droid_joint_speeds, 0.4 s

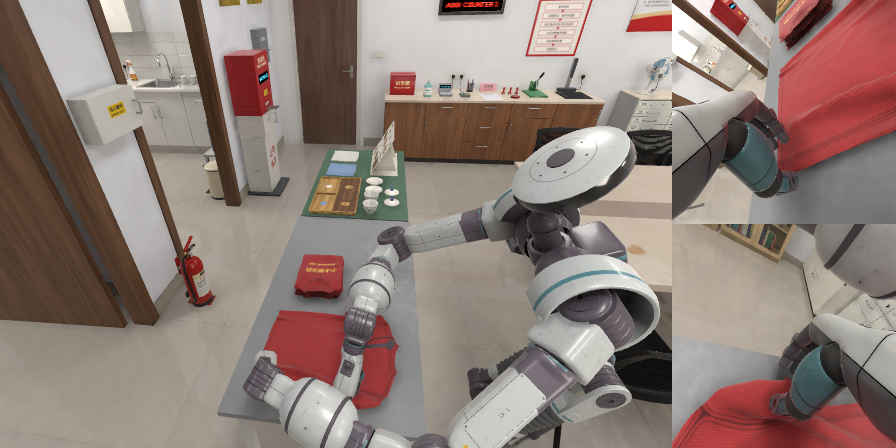R joints 87 16 -80 100 -125 63 -167, 605 227 45, -2 -5 -100, 37 93 -6, 45, tips 21 25 154, 30 90 155, 6 91 154. L joints 76 34 -44 71 80 -61 -63, 888 196 39, 26 -2 -97, -27 96 -9, 47, tips 21 -24 153, 30 -92 155, 5 -92 154. Torso joints 451. Base. Camera 543 809 1075, 13 -82 -55, -99 -14 -2

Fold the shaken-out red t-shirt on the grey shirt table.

[0.01, 0.02, -0.08, -0.02, 0.00, -0.10, 0.02, 0.63, 0.000, 0.000, 0.000, 0.000, 0.000, 0.000, 0.000, 0.000, 0.000, -0.01, -0.02, 0.00, -0.05, 0.00, 0.02, -0.04, 0.60, 0.000, 0.000, 0.000, 0.000, 0.000, 0.000, 0.000, 0.000, 0.000, 0.003, 0.000, 0.000, 0.000]
